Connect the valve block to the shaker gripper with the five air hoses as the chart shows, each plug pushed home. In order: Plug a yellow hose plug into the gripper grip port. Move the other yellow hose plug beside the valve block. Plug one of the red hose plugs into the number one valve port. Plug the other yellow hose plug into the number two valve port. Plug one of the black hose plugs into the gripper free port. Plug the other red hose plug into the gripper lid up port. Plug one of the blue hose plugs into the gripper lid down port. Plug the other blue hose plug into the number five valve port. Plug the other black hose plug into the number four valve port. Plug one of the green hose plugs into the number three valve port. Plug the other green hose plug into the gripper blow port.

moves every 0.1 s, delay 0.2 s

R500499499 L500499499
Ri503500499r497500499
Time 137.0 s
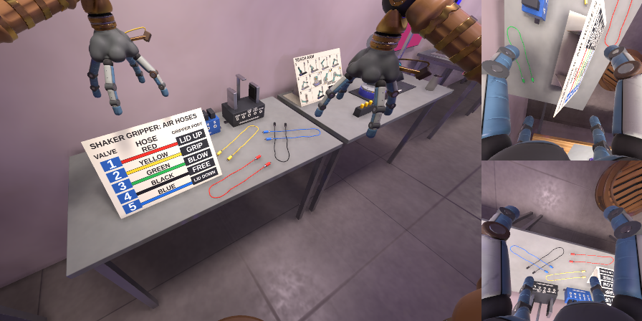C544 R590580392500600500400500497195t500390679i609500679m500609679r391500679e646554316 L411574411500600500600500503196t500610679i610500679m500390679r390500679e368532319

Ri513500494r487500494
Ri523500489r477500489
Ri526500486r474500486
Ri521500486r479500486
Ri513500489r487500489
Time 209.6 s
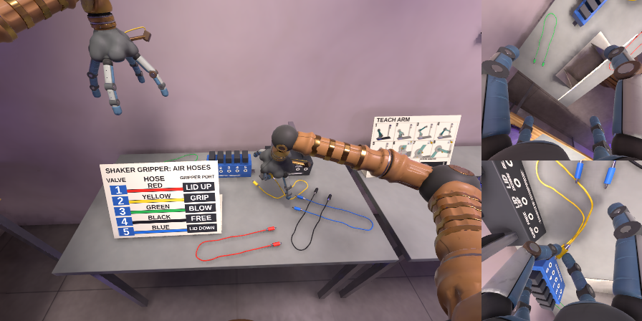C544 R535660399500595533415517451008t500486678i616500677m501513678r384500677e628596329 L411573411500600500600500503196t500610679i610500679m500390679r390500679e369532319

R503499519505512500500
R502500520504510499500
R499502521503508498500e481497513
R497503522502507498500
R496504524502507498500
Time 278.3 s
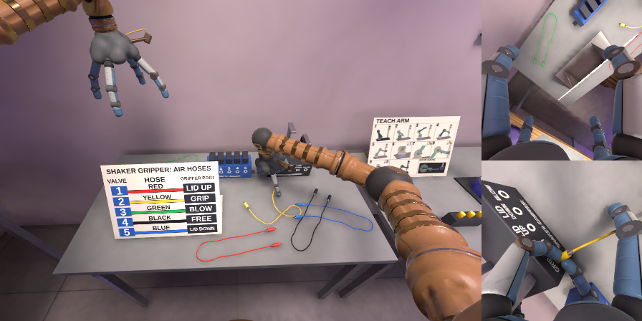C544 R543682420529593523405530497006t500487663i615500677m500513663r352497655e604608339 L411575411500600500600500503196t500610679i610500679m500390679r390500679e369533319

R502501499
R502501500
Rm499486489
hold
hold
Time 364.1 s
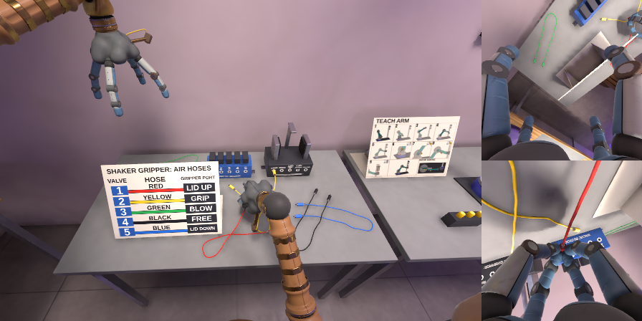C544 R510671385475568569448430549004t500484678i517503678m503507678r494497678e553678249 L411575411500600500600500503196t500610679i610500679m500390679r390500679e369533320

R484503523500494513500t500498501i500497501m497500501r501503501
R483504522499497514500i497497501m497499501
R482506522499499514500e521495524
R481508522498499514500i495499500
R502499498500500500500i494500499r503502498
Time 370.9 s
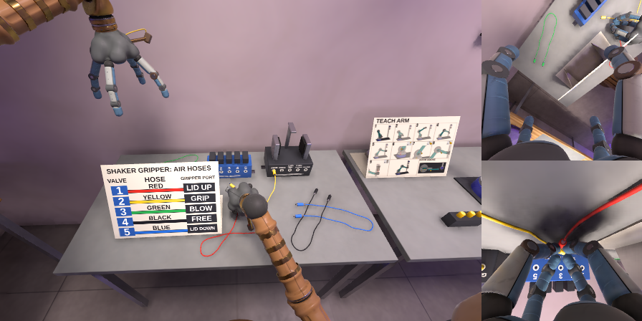C544 R498686390478571567417450525014t500483678i517500679m500516679r483500679e562677260 L411575411500600500600500503196t500610679i610500679m500390679r390500679e369533320

Rt500509495i484500491m500485491r515500491
Rt500511494i483500490m500484491r515500491
Rt500511494i485499491m500486492r513501492
Rt500506497i491499495m501491495r508501495
Rt500501500i497499499m501497499r503501499
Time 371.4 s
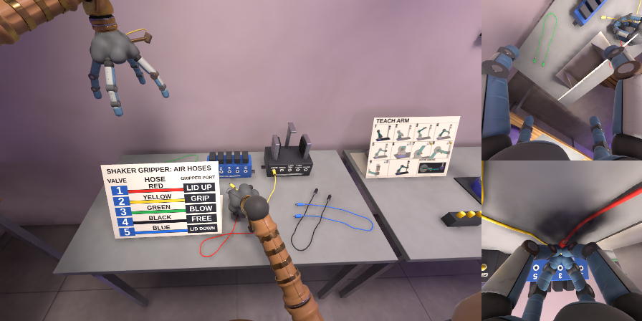C544 R498686388478571567417450525003t500487676i511501675m499510675r490499675e559678256 L411575411500600500600500503196t500610679i610500679m500390679r390500679e369533320

R501499499t500491503i511500504m501512504r489501504
R501498499t500486502i517500503m501517503r483501503
R502498499r485501503
R502497499i511499501m500509501
R501496498i504500501
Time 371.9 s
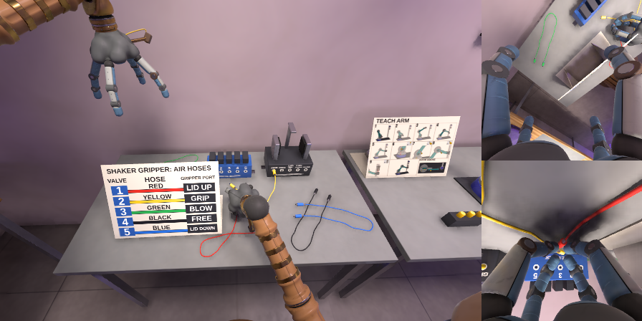C544 R498686388478571567417450525026t500476678i521501678m500522678r478500678e560678257 L411575411500600500600500503196t500610679i610500679m500390679r390500679e369533320

R501495498
R501496499r499500500
hold
hold
R501499499i499500500m500499500r502500500
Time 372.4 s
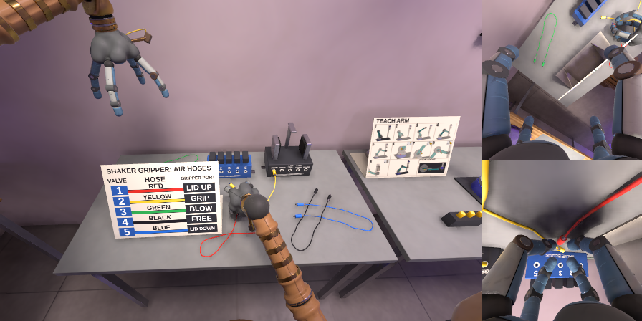C544 R498684388478571567417450525035t500473679i528500679m500528679r473500679e560678258 L411575411500600500600500503196t500610679i610500679m500390679r390500679e369532320

R501499498500501500500t500501500i497500499m500497499r503500499
R501499498500502500500t500505498i491500496m500491496r509500496
R500499498500504500500t500502500i498500500m500498500r501500500
R501499498500506500500t500503499i494500498m500495498r506500498
R500500497500506500500t500498501i503500502m500504502r497500502
R500501498500506500500t500501499i498500499m500498499r502500499
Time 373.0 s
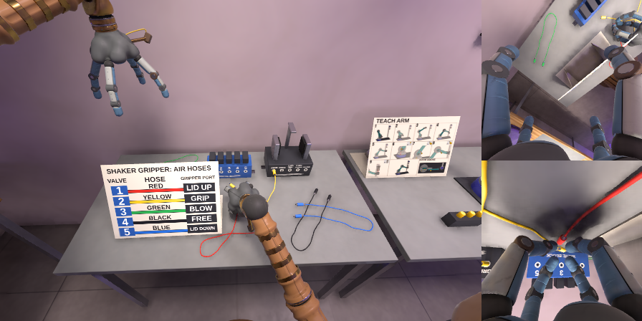C544 R498684388480571568418450528027t500476678i522500677m500522677r478500677e561677259 L411575411500600500600500503196t500610679i610500679m500390679r390500679e369532320

R500501498500506500500t500498501i503500502m500503502r496500502
R501501499501506501500t500502500i497500499m500497499r503500499
R501501499501504501500t500507497i489500495m500490495r510500495
R501502498t500500501i502500501m500502501r498500501
R502502498
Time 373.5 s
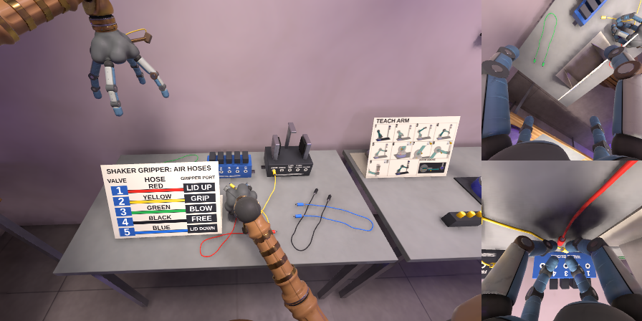C544 R498684387488571570422450537028t500475678i523500678m500523678r477500678e561677260 L411575411500600500600500503196t500610679i610500679m500390679r390500679e369532320

R502502499
R500503499
R500503499
R500503499
R501502499
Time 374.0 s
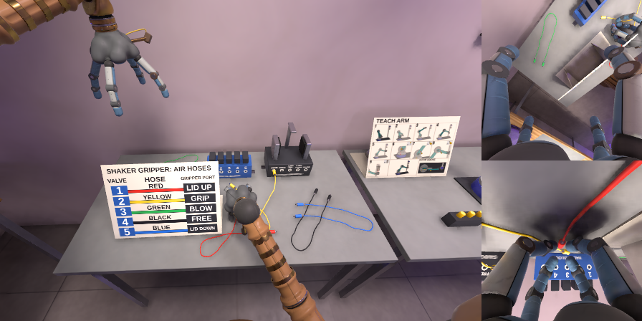C544 R498686387489570570423450538029t500476679i524500679m500524679r476500679e560678258 L411575411500600500600500503196t500610679i610500679m500390679r390500679e369532320

R501502499
hold
R501499499t500498501i501499500
Rt500497501
hold
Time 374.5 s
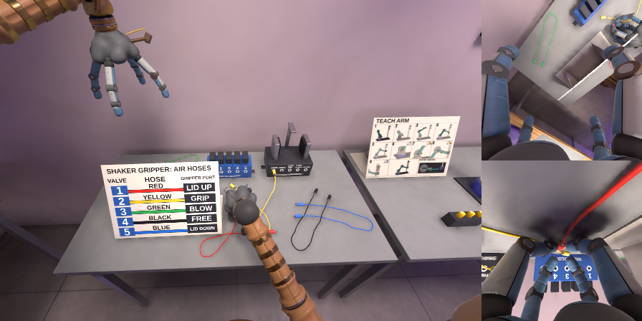C544 R498687387489570570423449538028t500477678i524501679m500525679r476500679e559678258 L411575411500600500600500503196t500610679i610500679m500390679r390500679e369533320

hold
Rt500497501
hold
Rt500503501i496500500m500496500r504500500
R501502499t500504500i495500500m500495500r505500500
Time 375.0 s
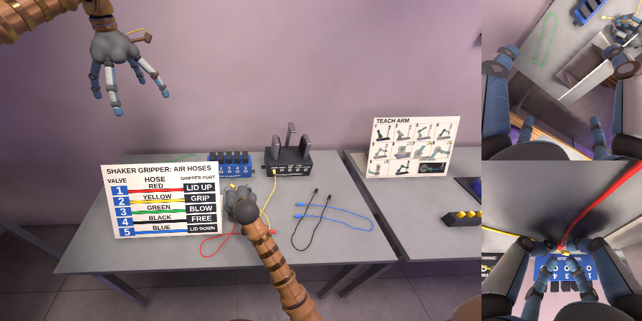C544 R498686387489570570422449538029t500476679i525500679m500525679r476500679e560678258 L411575411500600500600500503196t500610679i610500679m500390679r390500679e369533320

R501503499t500504500i495500500m500495500
R500503499t500504498i494500497m500493497r507500497
R500504499t500508495i486499492m500486492r514500492
Rt500513491i478498486m500479486r521500486
Rt500512493i479497487
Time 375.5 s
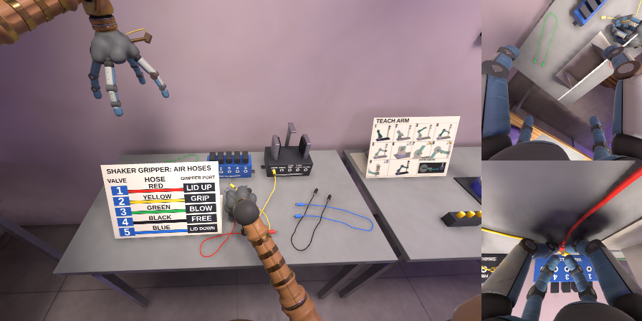C544 R498687387489570570423450538018t500481678i520502679m500519678r481500678e559678257 L411574411500600500600500503196t500610679i610500679m500390679r390500679e369533320

R501500499500500500500t500511494
Rt500509495i485495491m499491494r509502494
Rt500510494i483495489m499489493r511502493
Rt500507496i486494492m499492496r508502496
Rt500502499i494494497m499500500r500502500
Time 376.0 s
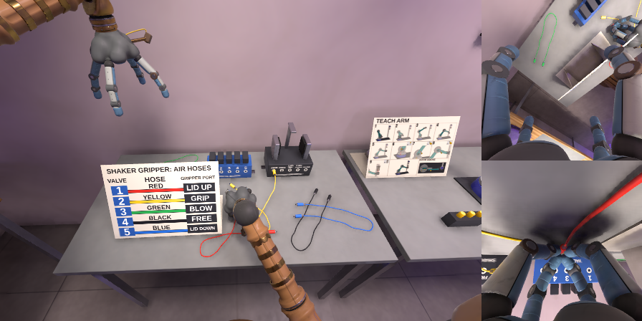C544 R498688387489571570422450538004t500485675i515505675m501509672r491498672e559678257 L411575411500600500600500503196t500610679i610500679m500390679r390500679e369533320

Rt500501500i495494498m499501501r500502501
Rt500504499i492494496m500497499r503502499
Rt500506496i490495494m500494496r506501496
Rt500508495i487495492m500491494r509501494
R501500499t500509494i485495491m500490493r510501493
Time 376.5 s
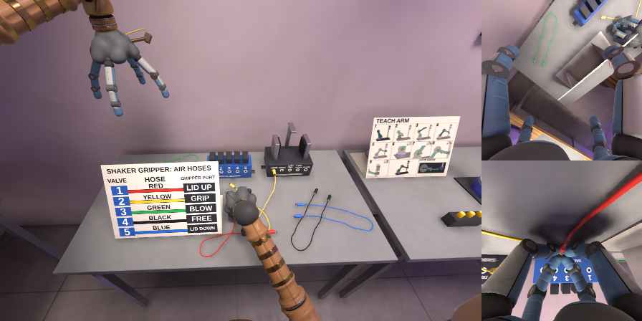C544 R498688387489570570422450538007t500484676i515505675m500511674r489499674e559678257 L411575411500600500600500503196t500610679i610500679m500390679r390500679e369533320

R501499499t500511494i482495489m500487492r513502492
R502497499t500510494i483495489m500488492r512502492
R503494501t500505497i490495494m500495497r505502497
R503491503t500501500i495495498m499500501r499502501
R503490504
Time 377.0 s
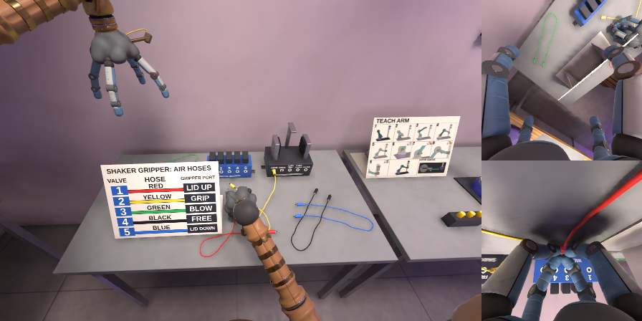C544 R498687387489571570422450538005t500485675i515505675m501509672r491498672e559678257 L411575411500600500600500503196t500610679i610500679m500390679r390500679e369533320

R503491505i494495497r501502500
R503491505t500504498m500498499
R502490506i494497497m500498499
R502490506i495497498m500499500r501501500
R502494504t500503499
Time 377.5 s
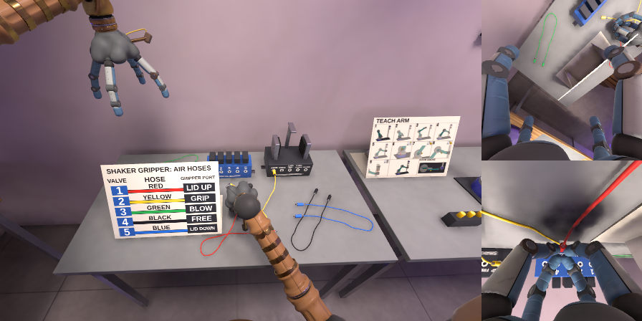C544 R499683390489570570422450538008t500483677i515504676m500511674r489499674e564676265 L411575411500600500600500503196t500610679i610500679m500390679r390500679e369532320

Ri496497498m500499500r500501500
Rt500502499m501500500
Rt500496502i506499503m500507504r492501504
Ri506499504m500507504
hold
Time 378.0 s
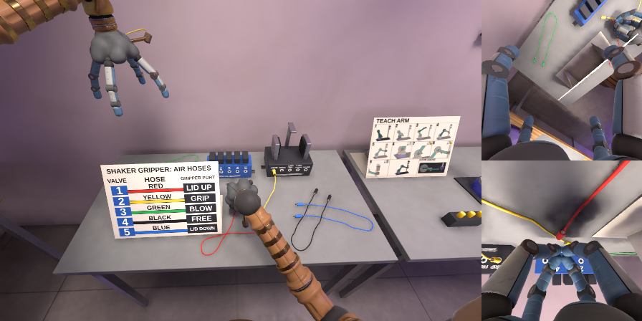C544 R499681392489571570422450538008t500485676i513501675m500512675r488499675e567675270 L411575411500600500600500503196t500610679i610500679m500390679r390500679e369532320

hold
Rt500499501
hold
R501499499
R501500499499501500500t500495500i505500500m500506500r495500500
R502501499498502500500i506500500r494500500
R502502500497503500500i505500500
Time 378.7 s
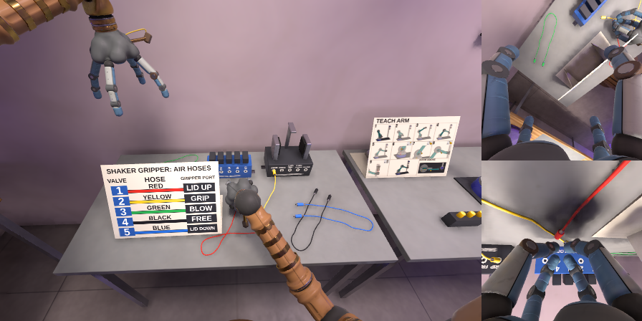C544 R499681392489571570423450538019t500480679i519500679m500519679r481500679e567675270 L411575411500600500600500503196t500610679i610500679m500390679r390500679e369532320

R502502500496505500500
R503502500494506499500
R502503500494506499500
R501503500494506500500
R501502500494506500500
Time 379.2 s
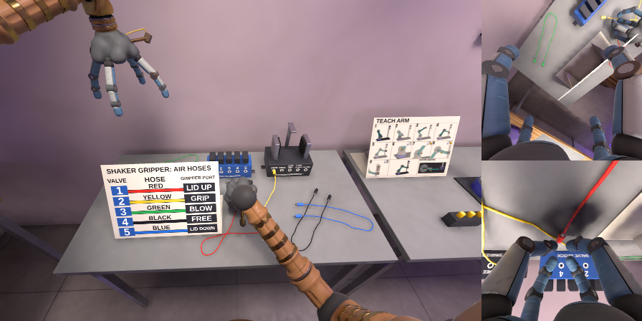C544 R500682392495576565426454549029t500476679i525500679m500524679r475500679e570673277 L411575411500600500600500503196t500610679i610500679m500390679r390500679e369532320

R501501500495505500500
R501502499496503500500
R501503499
R502504499499501500500
R502504499
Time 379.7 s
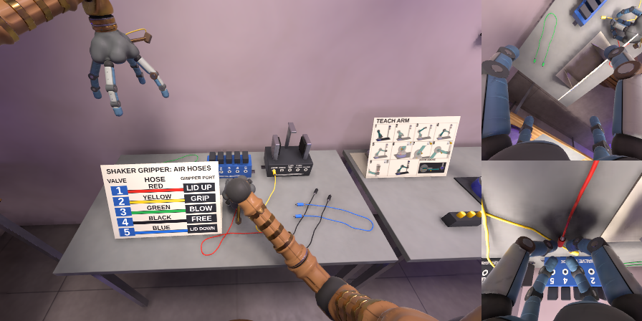C544 R500684392501582558430459559029t500476679i525500679m500524679r475500679e570670287 L411575411500600500600500503196t500610679i610500679m500390679r390500679e369532320

R501503499
R500503499
R500504499
R501503499
R501499499
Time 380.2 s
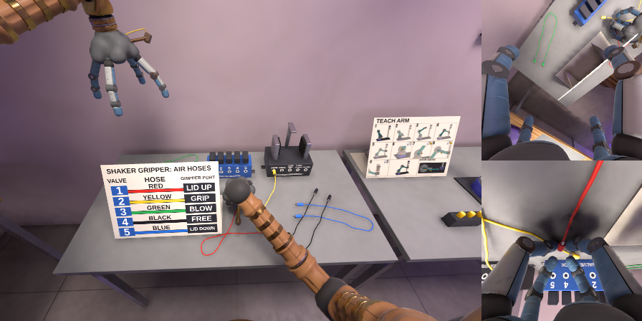C544 R500687392501582557431459560028t500477678i525500679m500524679r475500679e569670286 L411575411500600500600500503196t500610679i610500679m500390679r390500679e369532320

Rt500497501
Rt500497501
hold
Rt500497501
hold
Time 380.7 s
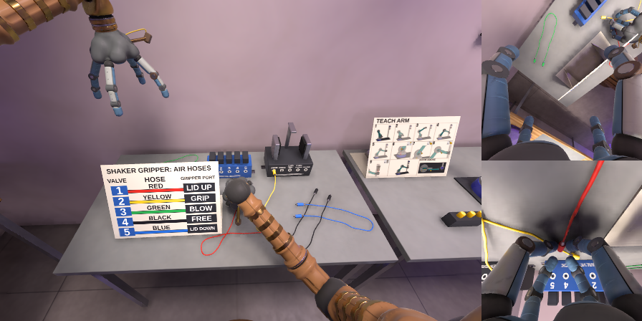C544 R500687392501582557431459560029t500476678i525500679m500524679r475500679e569670286 L411575411500600500600500503196t500610679i610500679m500390679r390500679e369532320

hold
hold
R500503499t500500501i498500500m500498500r502500500
R500505499t500504501i495500500m500495500r504500500
R500507499t500503501m500495500r504500500
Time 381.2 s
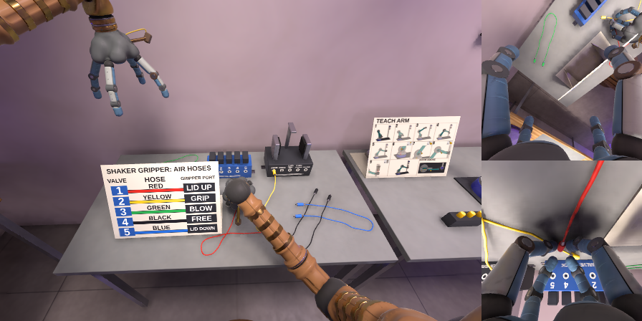C544 R500687392501582557431459560029t500476678i525500679m500524679r475500679e569670286 L411575411500600500600500503196t500610679i610500679m500390679r390500679e369532320

R501508500t500497501i501499500m500495500r505500500
Rt500498501i499498500m500498499r501500500
Rt500503499i490496495m500490494r509500495
Rt500509496i481496490m500482489r518500489
Rt500509496i481496490m500483490
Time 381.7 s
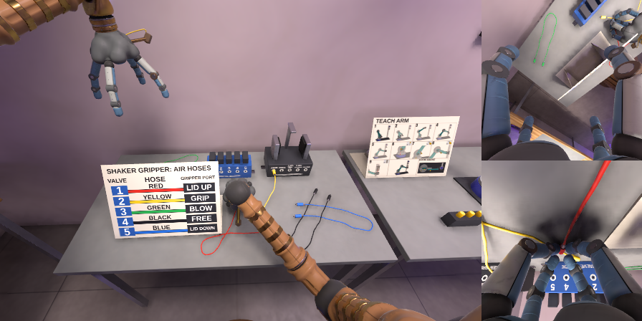C544 R500688392501582557431459560014t500484676i519504678m500517677r482500678e569671285 L411575411500600500600500503196t500610679i610500679m500390679r390500679e369533320

Rt500503499i488495494m500496498r504501498
Rt500499501i495494498m499503502r497501502
Rt500498501i496494498m499504502r495501502
hold
hold
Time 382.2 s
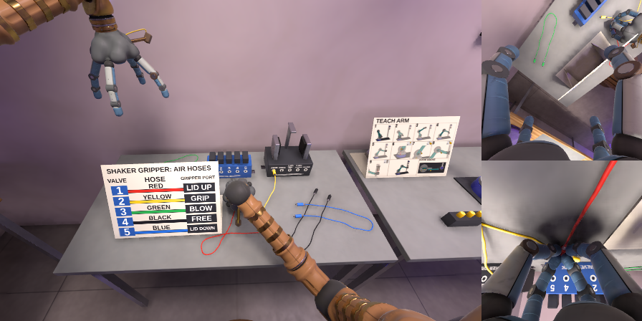C544 R500689392501582557431459560005t500486675i518506677m501511674r487499674e569671285 L411575411500600500600500503196t500610679i610500679m500390679r390500679e369533320

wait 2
R500501499
R500500499
R500500499
R500499499
R501498499
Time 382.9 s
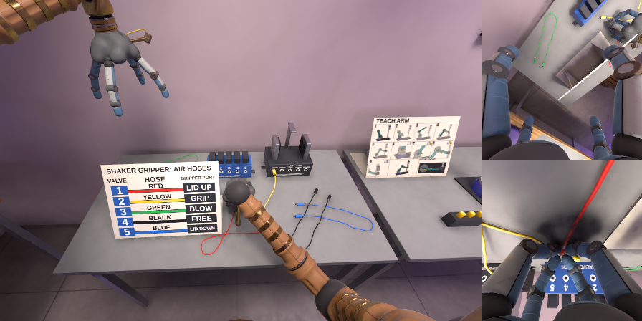C544 R500688392501582557431459560009t500485676i518505677m500513675r484500675e569671285 L411575411500600500600500503196t500610679i610500679m500390679r390500679e369533320

R502497499
R502496499
R502495499r501500500
R502495500t500503498i494497497m500499499r502500499
Rt500504498i493497497m500498499r503500499
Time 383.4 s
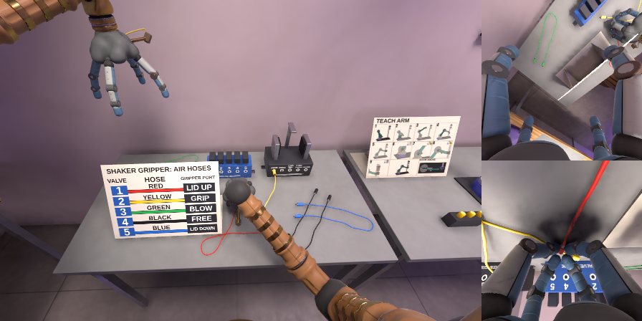C544 R500687392501582557431459560011t500482677i518503677m500513675r484500675e569670285 L411574411500600500600500503196t500610679i610500679m500390679r390500679e369532320

Rt500505498i492497496m500497499r504500499
Ri491497496m500496499r504501499
Rt500505498
Rt500506497r503501498
Ri491496495m500497498
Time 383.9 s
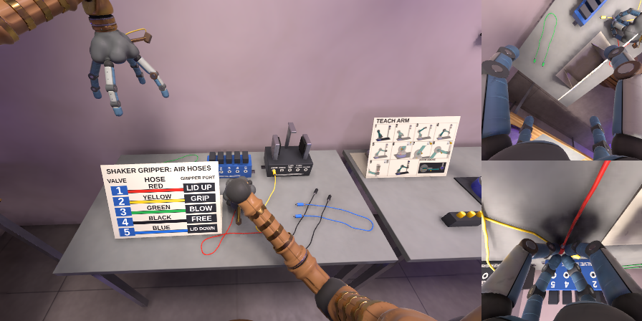C544 R501686392501582557431459560009t500482677i517504677m500511674r488499675e569670286 L411574411500600500600500503196t500610679i610500679m500390679r390500679e369532320

hold
hold
hold
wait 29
R501496500500498501500
R501493502501497503500
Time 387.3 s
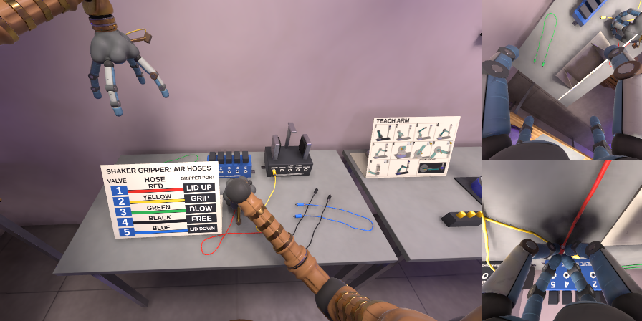C544 R501686392501582557431459560008t500483677i516504677m501510674r488499674e569670286 L411575411500600500600500503196t500610679i610500679m500390679r390500679e369532320

R502491505501496505500
R501490506501495506500
R501489507501495507500t500507497i490496495m499496498r504501498
R499489507501495507500t500506498i491496496m499497499r502501499
R498492507501495507500t500506497i490496495m499496498r504501498
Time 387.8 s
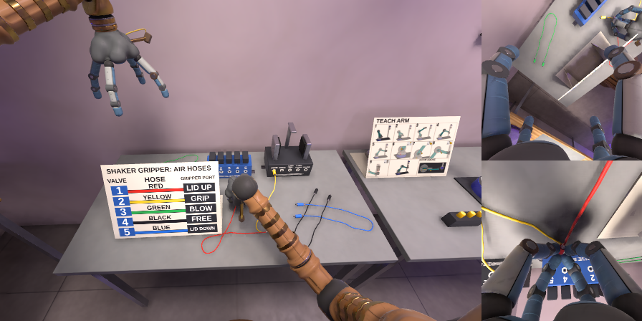C544 R501683395493581558430454555008t500483677i516504677m501510674r488499674e571670285 L411575411500600500600500503196t500610679i610500679m500390679r390500679e369532320

R497495505501495507500t500505497i491495496m499497499r502501499
R496496505502496508500m499498499
R496496506502498509500i492495496
R495497506502498509500i491495495m500497498
R494498506502498508500i492495496m500498499r502501499
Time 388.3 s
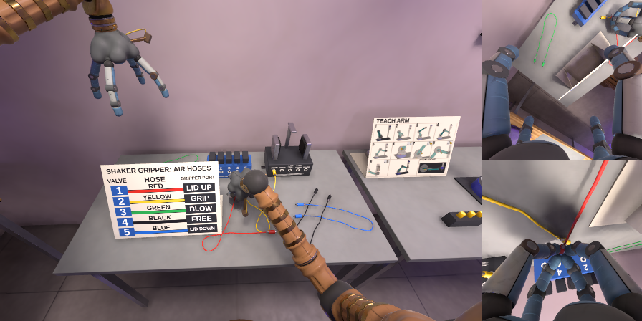C544 R498679398477578558433444548007t500483677i517505677m500510674r488499674e573671284 L411575411500600500600500503196t500610679i610500679m500390679r390500679e369532320

R494498506502499508500i491495495m500497498
R493497506502499509500i492495496m499498499
R492498506502498509500i491495495m499497498r503501498
R491498507501498509500
R491499506501499509500t500507496i488495494m500495497r505502497
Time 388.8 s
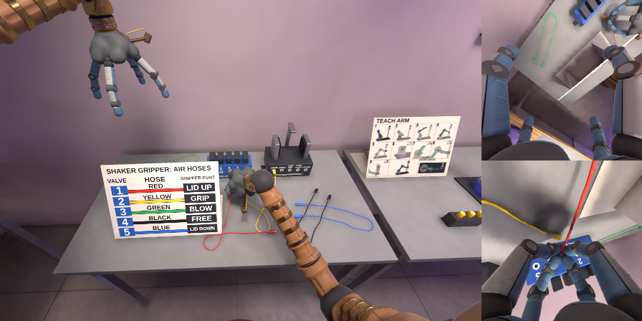C544 R494678403463571560441432544007t500483677i516505677m500510674r488498674e572671282 L411575411500600500600500503196t500610679i610500679m500390679r390500679e369532320

R491499505502499509500t500509495i485495492m500492496r508502496
R491500505502498508500t500511494i483495490m500490494r511502494
R490500505502499508500t500509495i485495492m499493496r508502496
R489500504501500506500t500507496i489495493m499496497r504502497
R489499504500501504500t500504498i492495496m499499500r500502500
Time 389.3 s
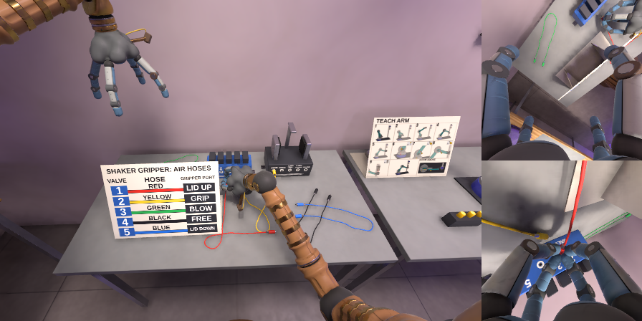C544 R487677407451563560452423541005t500484677i516505677m501508674r490498674e572672281 L411575411500600500600500503196t500610679i610500679m500390679r390500679e369532320

R488499505500501504500t500503498i493495496m499501500r499502500
R488499505500502504500e502496511
R487499504500502503500i493495497
R486499504500501503500i492495496m500498499r502502499
R484500503500501503500t500505497r503501498
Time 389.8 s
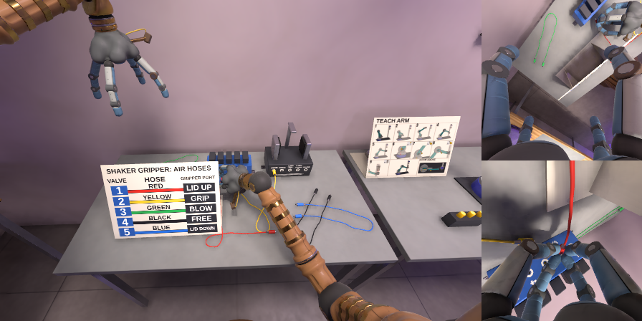C544 R480677410446558561460419542007t500483677i516505677m500510674r488498675e572671284 L411575411500600500600500503196t500610679i610500679m500390679r390500679e369532320

R484499503500501503500t500506497i491496495m500497498
R488500502500501503500
R492500501500501502500
R497500500
hold
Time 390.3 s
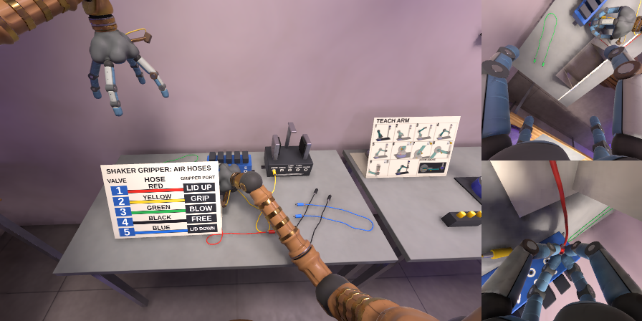C544 R472678412445556562465417543007t500484677i516505677m500510674r488499674e570669288 L411574411500600500600500503196t500610679i610500679m500390679r390500679e369532319

hold
R501499500
R500499500
R500499500
R500499501
hold
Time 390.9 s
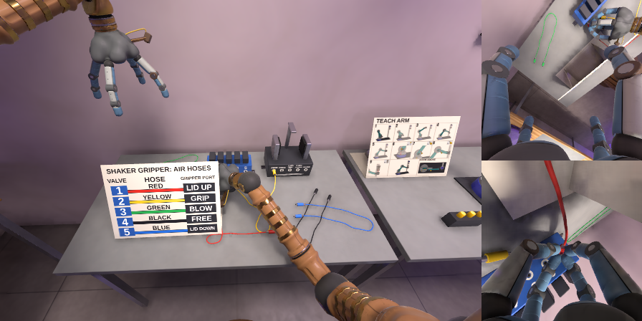C544 R470678413445556562465417544007t500484677i516505677m500510674r488499674e570669289 L411574411500600500600500503196t500610679i610500679m500390679r390500679e369532320

R501498501
R501498501
hold
hold
hold
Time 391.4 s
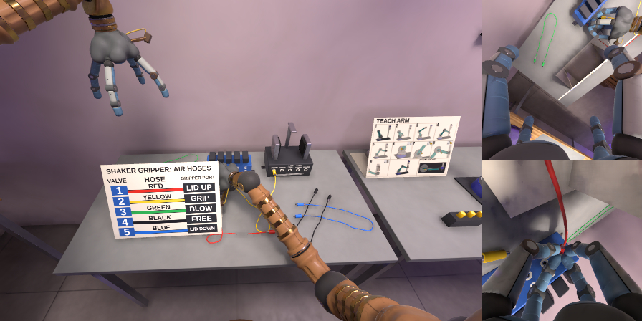C544 R470678414445556562465417544007t500484677i516505677m500510674r488499674e570668290 L411574411500600500600500503196t500610679i610500679m500390679r390500679e369532319

hold
R501499500
hold
R501499500
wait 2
R501500500
R501500501
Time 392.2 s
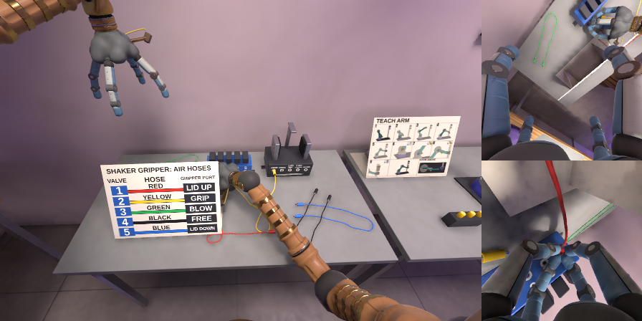C544 R470678414445556562465417544007t500484677i516505677m500510674r488499674e570668290 L411574411500600500600500503196t500610679i610500679m500390679r390500679e369532319

hold
hold
R500499500t500507496i488495494m500495497r505501497
R500498501t500509495i486495492m500492496r508501496
R501499499t500511494i484495490m500490494r510502494
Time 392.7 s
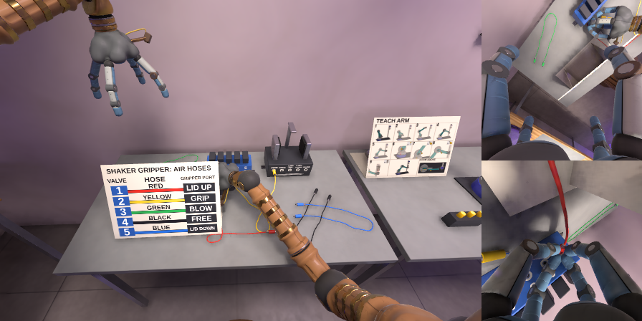C544 R470678415445556562465417544006t500484677i516505677m500510674r488498674e570668291 L411574411500600500600500503196t500610679i610500679m500390679r390500679e369532320

Rt500507496i488497493m500493496r507502496
hold
hold
hold
hold
R501499499t500506497i489497494m500494497r506502497
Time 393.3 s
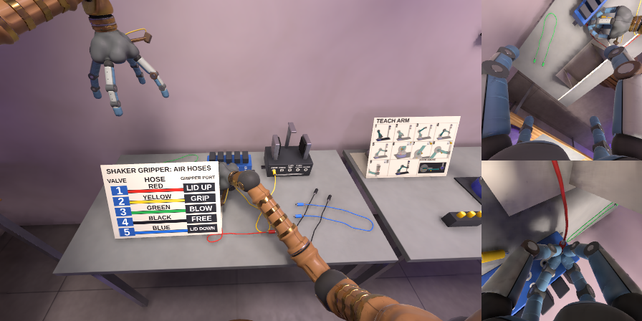C544 R470678415445556562465417544003t500486676i514503676m500508673r489498674e570668291 L411574411500600500600500503196t500610679i610500679m500390679r390500679e369532319

R502498498t500503499i493497497m500499500r502502500
R503498498i494497497r501502500
R502499497t500502499m500499500
R502499497i495498498m500499500
R502498497t500496502i505500503m500508504r494501504
R501499499
